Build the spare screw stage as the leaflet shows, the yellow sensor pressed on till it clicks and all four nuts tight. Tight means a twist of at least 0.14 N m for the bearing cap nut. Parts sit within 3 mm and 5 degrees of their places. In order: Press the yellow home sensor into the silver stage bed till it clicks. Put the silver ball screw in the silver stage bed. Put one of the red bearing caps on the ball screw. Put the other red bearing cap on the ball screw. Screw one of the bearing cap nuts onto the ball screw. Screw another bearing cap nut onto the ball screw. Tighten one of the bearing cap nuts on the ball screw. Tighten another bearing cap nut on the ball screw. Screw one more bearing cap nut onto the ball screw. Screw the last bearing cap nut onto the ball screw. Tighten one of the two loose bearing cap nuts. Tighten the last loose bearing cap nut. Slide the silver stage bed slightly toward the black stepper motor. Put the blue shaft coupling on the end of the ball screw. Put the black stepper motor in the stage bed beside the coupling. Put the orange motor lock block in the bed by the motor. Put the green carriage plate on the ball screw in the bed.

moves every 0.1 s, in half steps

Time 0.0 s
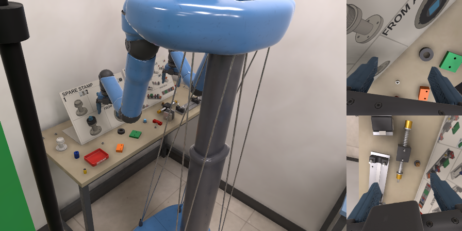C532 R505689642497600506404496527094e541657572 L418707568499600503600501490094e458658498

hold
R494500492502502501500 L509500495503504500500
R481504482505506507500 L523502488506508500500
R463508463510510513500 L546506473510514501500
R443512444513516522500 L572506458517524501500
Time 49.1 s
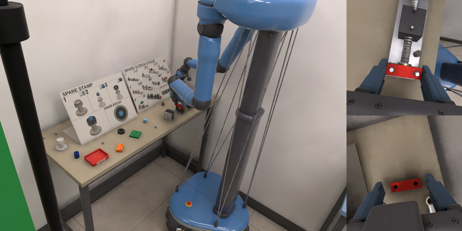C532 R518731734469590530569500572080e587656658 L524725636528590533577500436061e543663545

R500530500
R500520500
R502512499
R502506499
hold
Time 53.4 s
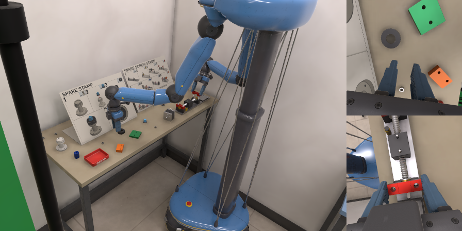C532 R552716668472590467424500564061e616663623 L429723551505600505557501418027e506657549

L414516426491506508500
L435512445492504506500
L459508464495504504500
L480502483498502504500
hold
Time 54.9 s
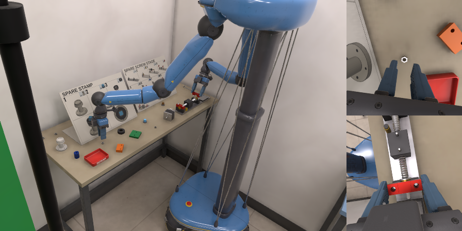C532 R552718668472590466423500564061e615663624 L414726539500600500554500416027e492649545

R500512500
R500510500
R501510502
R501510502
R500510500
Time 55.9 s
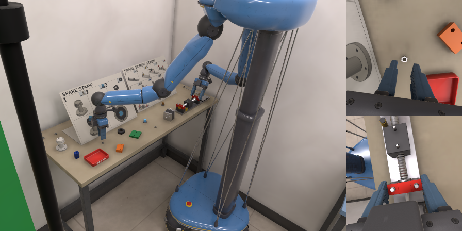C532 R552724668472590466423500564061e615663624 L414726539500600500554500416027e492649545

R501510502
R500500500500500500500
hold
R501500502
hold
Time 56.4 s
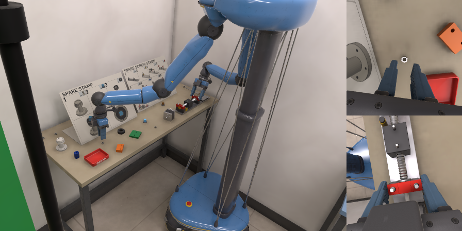C532 R552725668472590466423500564061e615663624 L414726539500600500554500416027e492649545

hold
hold
R503500500500500500513
hold
hold
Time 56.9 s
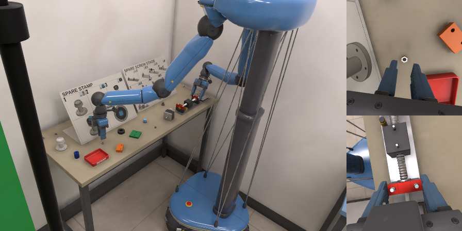C532 R552725668472590467423500564067e615663624 L414726539500600500554500416027e492649545

hold
hold
hold
R499496498 L499498498500498500500
R499486498 L492494491501486504500
R499470498502498499500 L486486480502468506500
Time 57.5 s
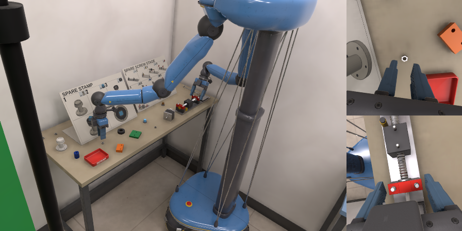C532 R552724668472590467423500564074e615663623 L413725538499600500557501418027e492649544

R489448493 L476474465506444510500
R475436479506494498500 L463464453509424516500
R444448455513486497500 L458462444513412518500
R419468438517480496500 L457460442517408517500
R408476431517478496500 L457460442520408515500
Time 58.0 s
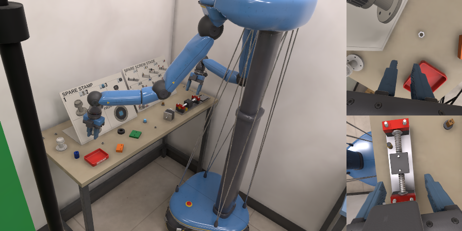C532 R541711660478594473417496556074e616663626 L404716525484599505596517476027e491648538

R407478429517478496500 L454458442523410515500
R407478429517476496500 L455458444528410515500
R407478429516476494500 L457458442530410514500
R407478429516476494500 L457458442534412513500
R407476429515476493500 L458458444539414512500
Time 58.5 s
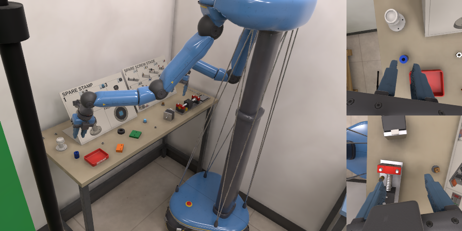C532 R515705640488598486407494535074e599663633 L392704509465593509576522562027e487644530

R408476428516476491500 L459458445540418511500
R410476430516478491500 L462462448536428509500
R412476433514478491500 L473474462528448505500
R421478441511478491500 L484484477519468505500
R443484457509484495500 L492490491508484504500
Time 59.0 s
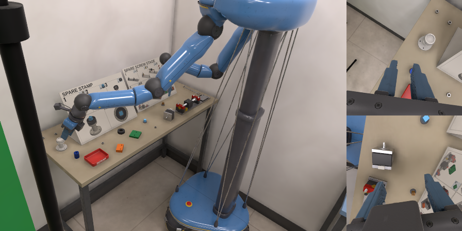C532 R491699622499600498401499513074e570654628 L383696498453587513527501596027e483639523

R465490474506492498500
R485494489502496499500 L504498502500500500500
hold
hold
R500500500
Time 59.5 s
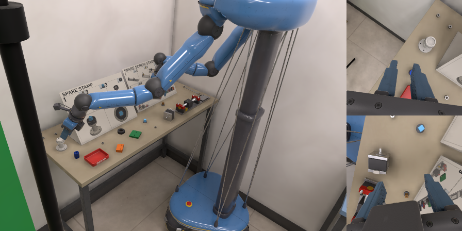C532 R486697618501600501400501509074e564651626 L383696498452587513525500597027e484639523

hold
B499502498
B497506494
B494510490
B492513487
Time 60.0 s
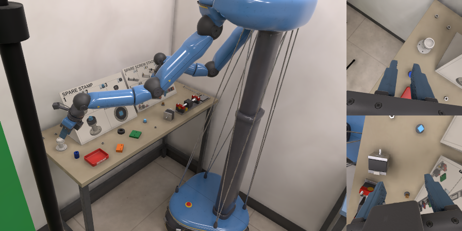C532 R486697618501600500401501511074e564651624 L381696499452587513527500596027e482639522

B490517483
B489520479
B487523476
B486526473
B484529470
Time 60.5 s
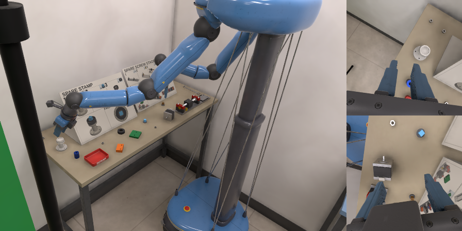C532 R487697613501600500402500519074e566651613 L372696503453587517535500594027e475639518

B483532468
B481534466
B481535464
B480536463
B480538462
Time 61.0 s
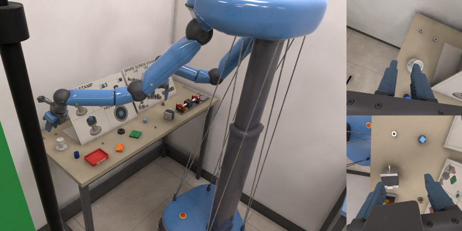C532 R488697605501600501405500532074e566651595 L360696512456587523547500588027e464639513

B479539461
B479539461
B479538461
B480538461
B480537462
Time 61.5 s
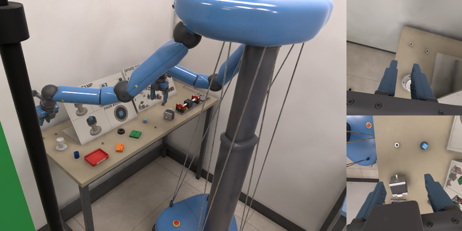C532 R487697597501600500411500546074e563651575 L347696524460587530560500580027e450639509

B480536463
B481534465
B483532467
B484530470
B485528472
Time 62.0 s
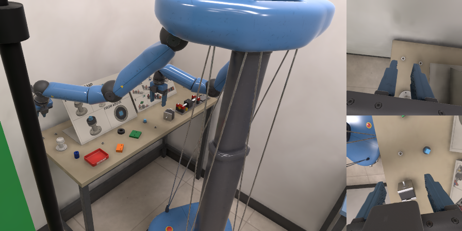C532 R486697590501600500418500557074e558651558 L337696536464587535570500572027e437639508

B486525475
B488521478
B490518482
B492514485
B493511489
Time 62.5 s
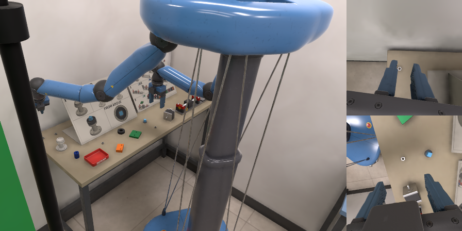C532 R485697585501600500423500564074e554651549 L332696543467587537575500566027e430639508

B495507492
hold
hold
hold
hold
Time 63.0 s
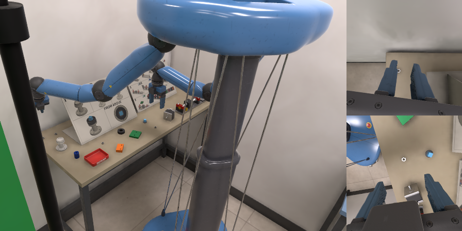C532 R485697585501600500424500565074e553651547 L331696545468587538576500565027e428639508

hold
hold
hold
R500504500 L500504500
R502516501e500516500 L502516501e500516500
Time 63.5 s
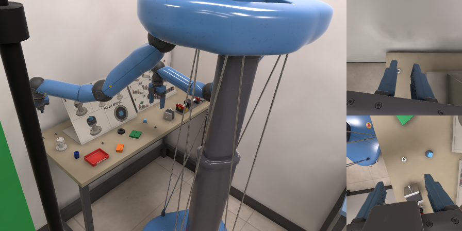C532 R485697585501600500424500565074e553651547 L331696545468587538576500565027e428639508

R502530501e500534500 L502530501e500534500
R500544500e500542500 L500542500e500542500
R498552499e500542500 L498550499e498540499
R500546500e500542500 L498548499e500540500
R500542500e500542500 L500542500e500542500
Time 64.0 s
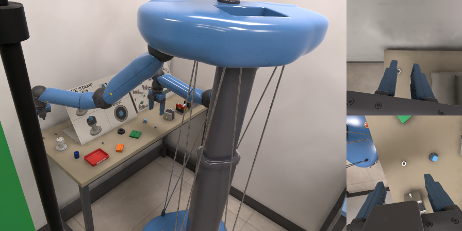C532 R485708585501600500424501565074e554661547 L331707545468587538576500565027e428649508

R500538500e500542500 L502538501e500542500
R502540499e500542500 L502540501e500542500
R502540501e500542500 L500540500e500540500
R500540500e500542500 L500538500e500542500
R500540500e500542500 L500540500e500542500
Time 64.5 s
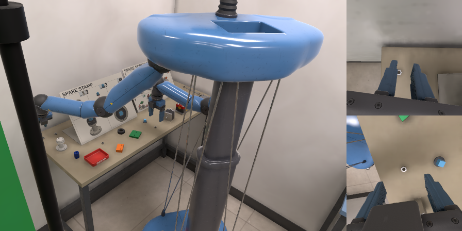C532 R485721585501600500424501565074e554673547 L331719545468587538576500565027e428660508

R500538500e500540500 L501540498e500542500
R500528500e498540501 L501528498e502542501
R500512500 Le502526501
L502500501
hold
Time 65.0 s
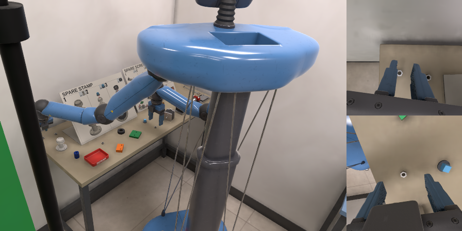C532 R485727585501600500424500565074e553681547 L331725545468587538576500565027e429669508

hold
L500502500
R500500500500500500460
R501496498500500500460 L499496496
R501492496499498502460 L501492488500498500500
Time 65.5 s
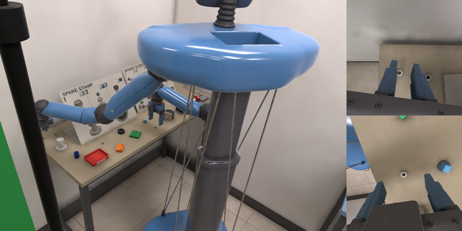C532 R485726585501600500424501565074e553681547 L331725545468587538576500565027e428668508

R501494496
L501496496
R500498500500500500465
hold
hold
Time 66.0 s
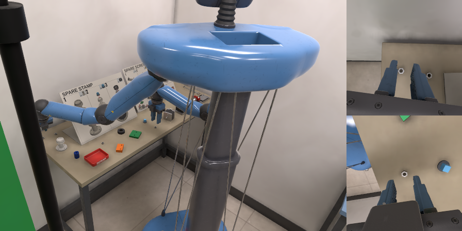C532 R485726584500600500423500564034e554681547 L331724543468587538575500566027e429669507

hold
hold
hold
hold
R500508500
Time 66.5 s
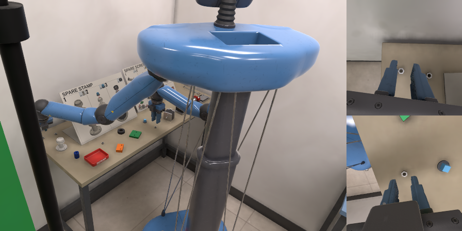C532 R485726584500600500423500564027e554681547 L331724543468587538575500566027e429669507

R500516500500502500500
R500530500500504500500
R500538500500504500500
R501538498
R501530498500502500500
